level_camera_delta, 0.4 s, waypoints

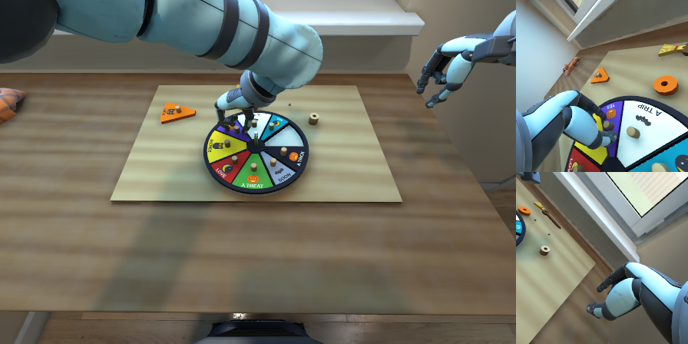R 291 232 310, -1 100 0, 0 0 100, 14, tips 13 21 105, 13 58 106, 5 37 62. L -49 335 331, -1 100 0, 97 0 -23, 15, tips 13 -21 104, 13 -59 105, 5 -36 62. Base. Head 0 35. Camera 1155, 0 84 54, 100 0 0

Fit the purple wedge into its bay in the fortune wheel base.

R500500500500500500501t500500500i500500500m500500499 L498484502500500500498t500498500i500502500m500500500 B500500500
